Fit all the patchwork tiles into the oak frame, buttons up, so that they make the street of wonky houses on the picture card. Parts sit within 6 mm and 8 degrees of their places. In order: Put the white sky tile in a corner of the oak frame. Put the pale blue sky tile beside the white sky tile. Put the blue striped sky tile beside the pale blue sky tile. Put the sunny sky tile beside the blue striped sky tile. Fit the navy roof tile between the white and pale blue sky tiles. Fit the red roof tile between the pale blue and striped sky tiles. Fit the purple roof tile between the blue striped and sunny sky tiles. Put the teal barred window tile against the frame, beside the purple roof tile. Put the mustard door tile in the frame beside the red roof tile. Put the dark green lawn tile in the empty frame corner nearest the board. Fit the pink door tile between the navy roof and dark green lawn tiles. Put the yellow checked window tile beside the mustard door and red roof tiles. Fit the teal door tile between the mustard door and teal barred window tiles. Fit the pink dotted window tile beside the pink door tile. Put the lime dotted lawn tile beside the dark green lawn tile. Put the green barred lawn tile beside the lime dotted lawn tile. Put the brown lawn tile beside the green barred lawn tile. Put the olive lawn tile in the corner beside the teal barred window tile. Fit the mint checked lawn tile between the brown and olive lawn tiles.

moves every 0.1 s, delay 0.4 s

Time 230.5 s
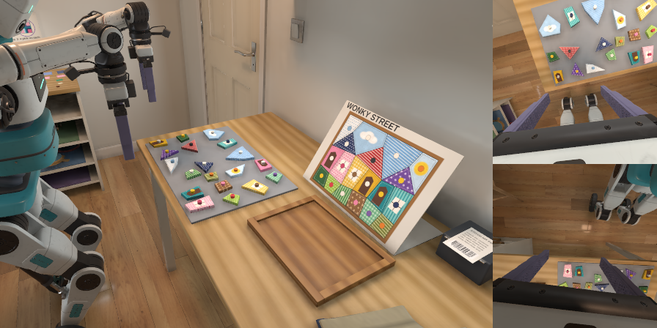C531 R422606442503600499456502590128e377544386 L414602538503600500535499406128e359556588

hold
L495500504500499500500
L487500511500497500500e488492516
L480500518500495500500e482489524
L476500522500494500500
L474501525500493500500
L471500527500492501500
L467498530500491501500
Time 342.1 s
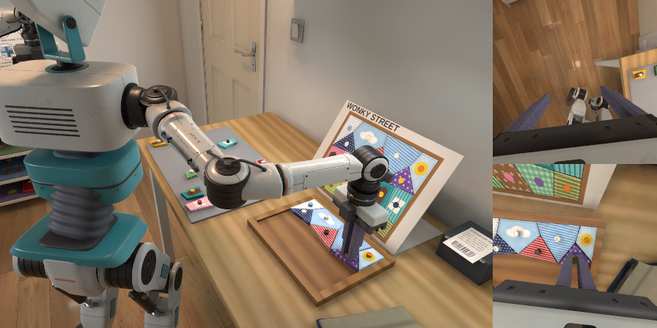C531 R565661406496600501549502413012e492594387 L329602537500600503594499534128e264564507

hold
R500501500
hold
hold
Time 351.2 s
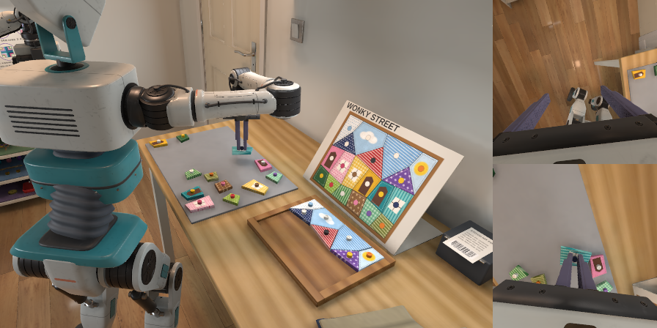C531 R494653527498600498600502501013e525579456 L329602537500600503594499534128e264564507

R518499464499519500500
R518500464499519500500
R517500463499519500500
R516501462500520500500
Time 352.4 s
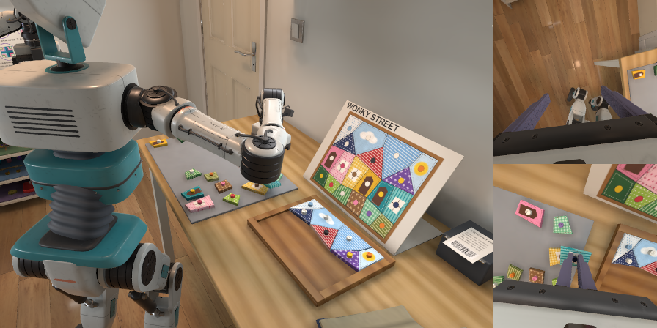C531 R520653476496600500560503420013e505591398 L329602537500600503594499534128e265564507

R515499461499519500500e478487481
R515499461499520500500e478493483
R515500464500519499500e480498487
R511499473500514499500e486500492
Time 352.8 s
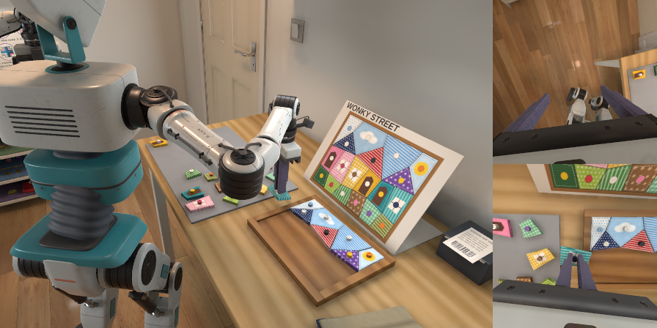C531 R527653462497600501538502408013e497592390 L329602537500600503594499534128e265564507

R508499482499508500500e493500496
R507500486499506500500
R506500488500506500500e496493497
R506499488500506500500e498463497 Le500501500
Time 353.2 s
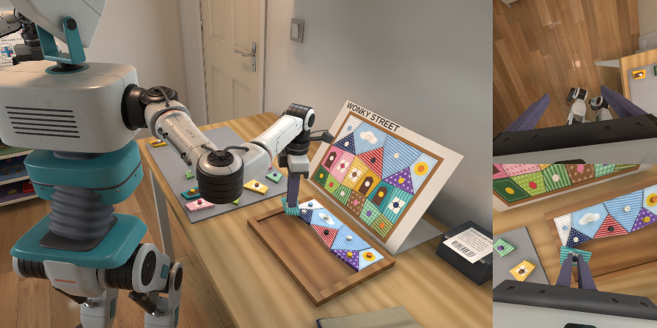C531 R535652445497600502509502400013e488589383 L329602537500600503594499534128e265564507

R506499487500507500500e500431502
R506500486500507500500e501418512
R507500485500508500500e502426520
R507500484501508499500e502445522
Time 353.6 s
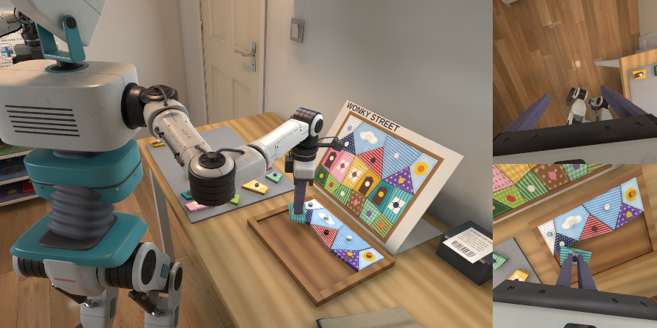C531 R538652438497600502498502400013e485588381 L329602537500600503594499534128e264564507

R507501483500508499500e501466517
R509500480500510499500e501481511
R513500472500515500500e501490506
R516501465500518500500e501498501
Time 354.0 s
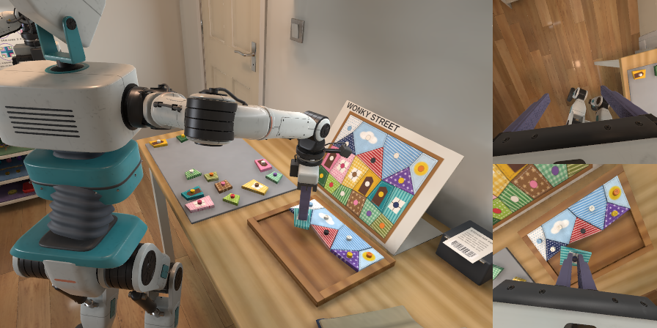C531 R542652431497600502485501401013e486551388 L329602537500600503594499534128e265564507

R517502463500519500500e501506498
R517503463500519500500
R518505463499519500500
R517505466499519500500
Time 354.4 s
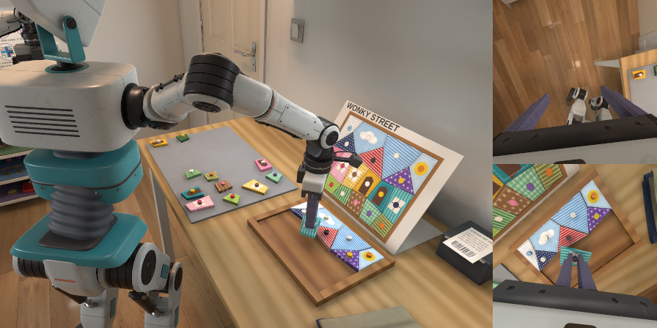C531 R546652422498600503470502405013e486546391 L329602537500600503594499534128e265564507

R514505470499520499500
R511504476499518499500
R508504484500515500500
R505504490500511500500
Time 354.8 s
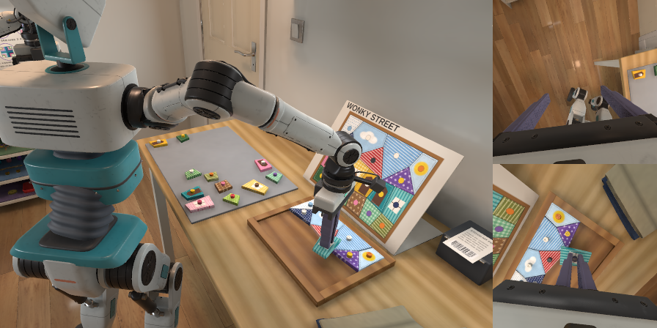C531 R554654405499600503444502417013e488549390 L329602537500600503594499534128e265564507

hold
hold
R500499500499500500500
hold
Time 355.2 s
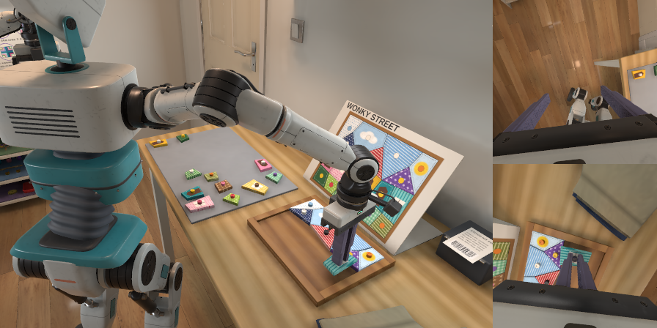C531 R560656394500600504423502436013e491553391 L329602537500600503594499534128e265564507

R500500500500500500500
R500501500
R500503500
R500504500
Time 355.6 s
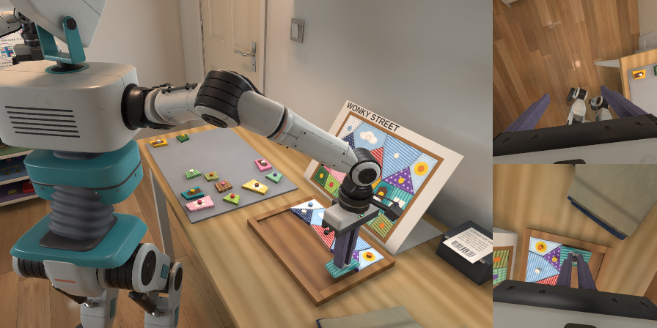C531 R560656392500600503421502439013e491553391 L329602537500600503594499534128e265564507

R500503499
R500503499
R500503500
R500502500
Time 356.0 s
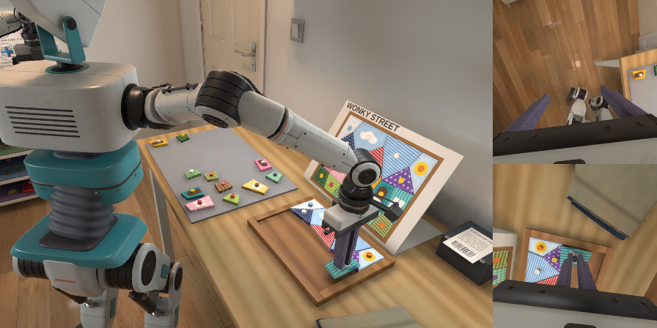C531 R560657392500600503421502439013e491553391 L329602537500600503594499534128e265564507

hold
R499501500
hold
R500500500
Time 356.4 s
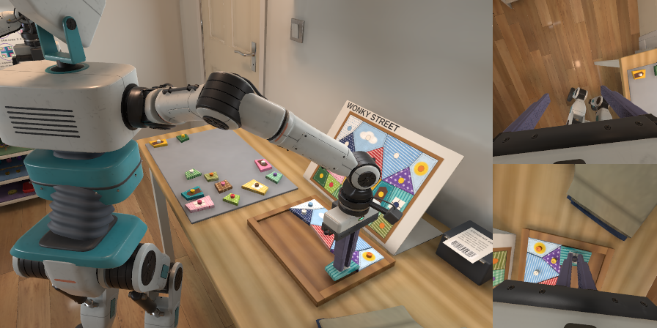C531 R560658392500600503421502439013e492554391 L329602537500600503594499534128e265564507

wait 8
R499501500
R499502501
R499502501
R498501500
R498501500
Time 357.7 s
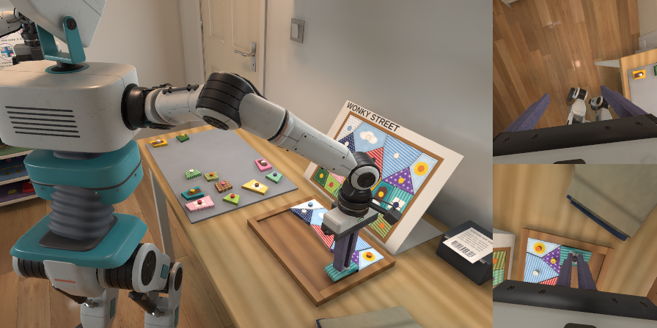C531 R560658392500600503421502439013e492554391 L329602537500600503594499534128e265564507

R499502499
R500503499e500505497
R501503500
R501503501
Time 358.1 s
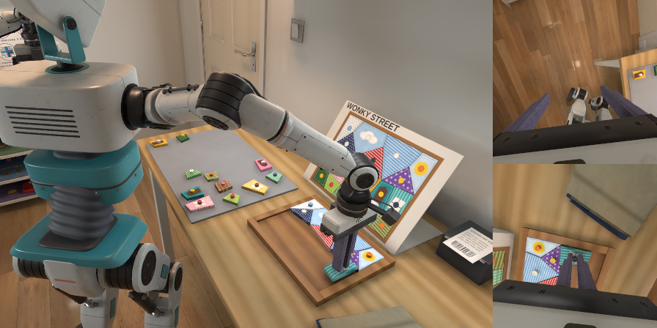C531 R560659392500600503421502439013e492554391 L329602537500600503594499534128e265564507

R501503501
R501502500
hold
R500501500
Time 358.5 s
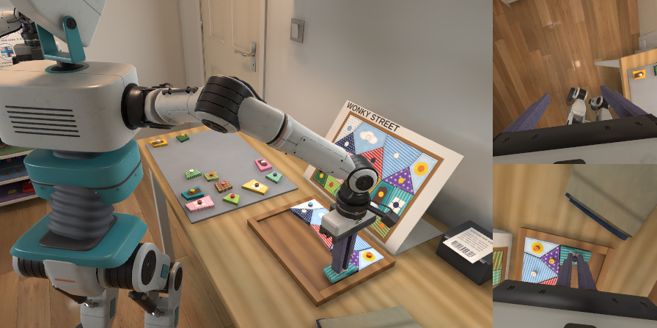C531 R559660392500600503421502439013e491555390 L329602537500600503594499534128e265564507

R500501500
R500501500
R500501500
R500501500
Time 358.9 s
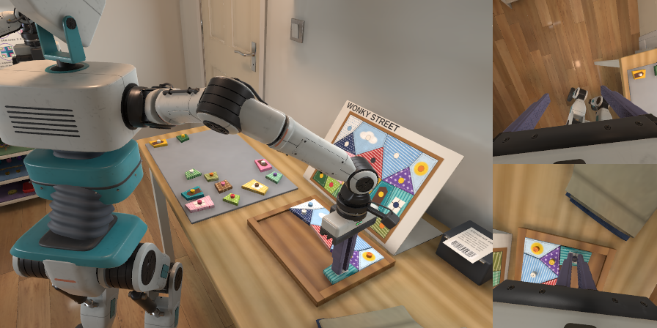C531 R560661392500600503421502439013e492556390 L329602537500600503594499534128e265564507

R500501500
hold
hold
hold
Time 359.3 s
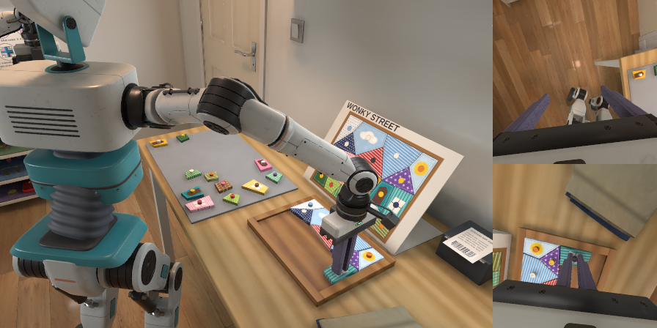C531 R560662392500600503421502439013e492556390 L329602537500600503594499534128e265564507

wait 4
R500500500500501500500
R500500499
hold
hold
R501500499
hold
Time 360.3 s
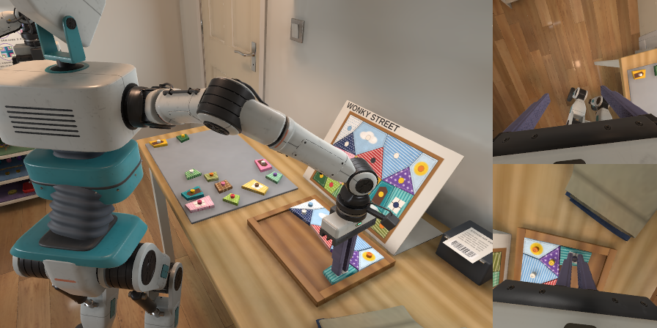C531 R560662392500600503420502440013e492556390 L329602537500600503594499534128e265564507

R501500500
R501500499
hold
hold
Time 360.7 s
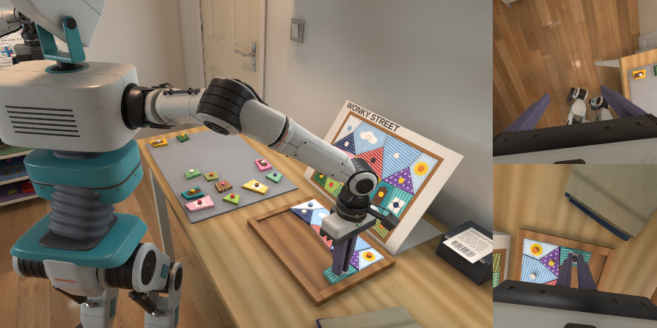C531 R560662392500600503420502440013e492556390 L329602537500600503594499534128e265564507

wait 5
R501500499500501500517
hold
hold
hold
hold
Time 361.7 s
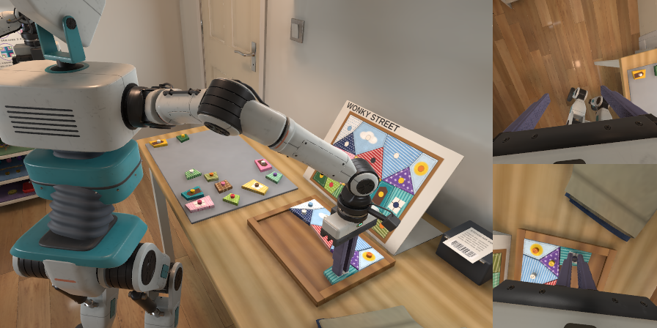C531 R560662392500600503420502440013e492557390 L329602537500600503594499534128e265564507

hold
hold
hold
R500493500
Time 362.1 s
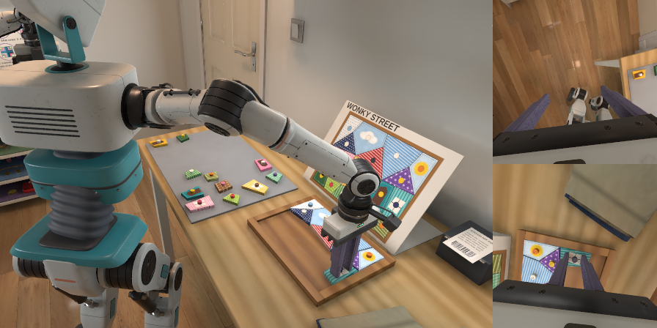C531 R560662391500600503420502440030e492557390 L329602537500600503594499534128e265564507

R500486501500499500500
R499484503500498500500
R498487507500497500500
R496490515500496500500
R493494525500493500500
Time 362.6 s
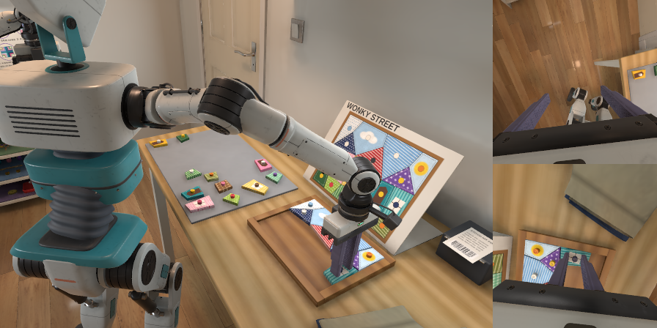C531 R560660391500600503420502440030e492556390 L329602537500600503594499534128e265564507

R492497535500491500500
R491500542500491500500e502491507
R488502548500491500500e504492508
R485502552501491501500
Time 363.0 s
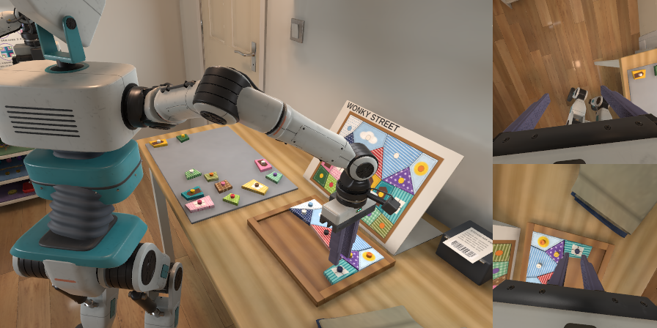C531 R558654398500600503425502434030e490550392 L329602537500600503594499534128e265564507

R483501553501490501500
R481500552500490500500
R480499551500491500500e508492513
R479499551501491500500
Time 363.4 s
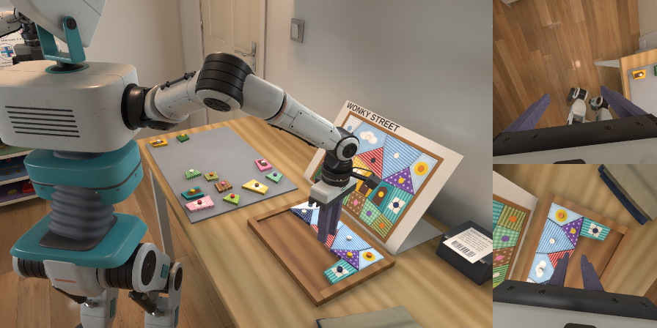C531 R553654419499600503435502424030e492546396 L329602537500600503594499534128e265564507

R477500551501490500500
R475499549501490501500
R475499548501490501500e513501515
R474500547500490500500e515504516
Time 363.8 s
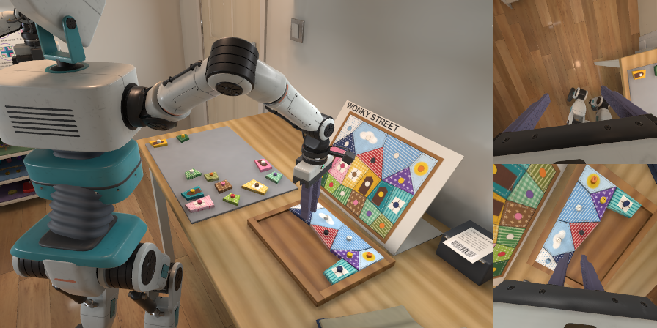C531 R545654440499600502445501417030e495542401 L329602537500600503594499534128e265564507

R472501546500491500500
R470500545501491501500
R470500544501490501500
R470500544501490500500
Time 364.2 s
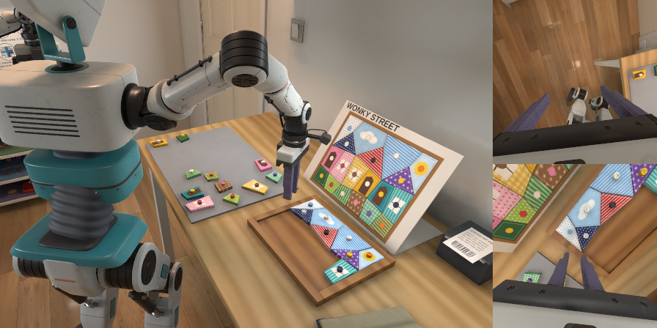C531 R534654461499600502458502409030e500540408 L329602537500600503594499534128e265564507

R468501544501491500500
R467501544500491500500
R466501542500490500500
R465500539501490501500e523546528
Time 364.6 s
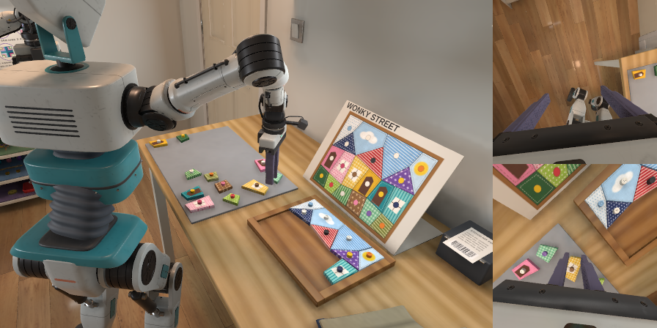C531 R519654484498600502474502403030e510545420 L329602537500600503594499534128e265564507

R464500537501491501500
R464502537501491500500
R464502536500491500500
R464499536500491500500e496579550
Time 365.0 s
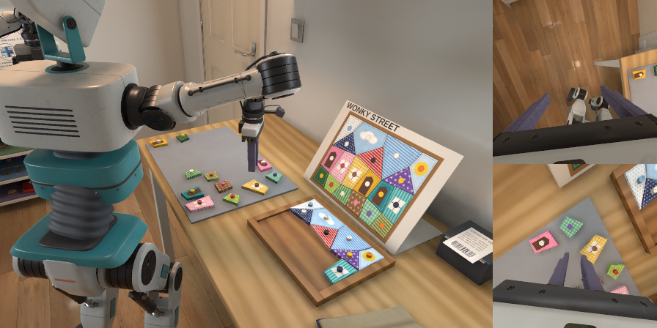C531 R504654502498600502488501401030e521561433 L329602537500600503594499534128e265564507

R462498535500491500500
R458499535500490500500e482541559
R456501534500490500500e481521557
R456500533501490500500e481505554
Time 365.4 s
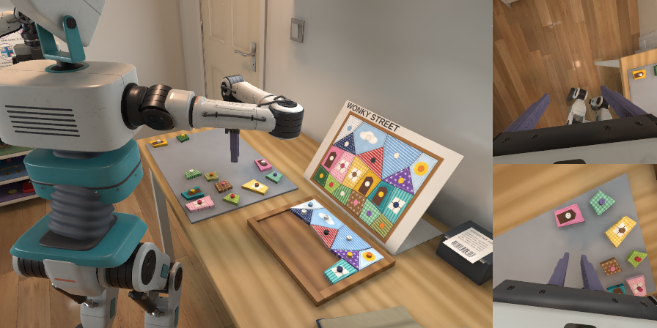C531 R489654517497600502500502400030e525587446 L329602537500600503594499534128e264564507

R454500532501491500500e480496551
R452500531500491500500e477490550
R453500529500490501500e476485546
R455500527501490501500e474489540
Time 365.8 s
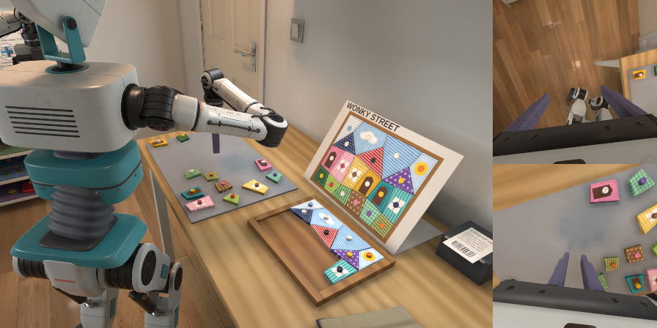C531 R468654534497600501517502401030e515606477 L329602537500600503594499534128e265564507

R454500525501490501500e468497537
R451500525501490501500e465493537
R451500524501491501500e463489535
R451498523501491500500
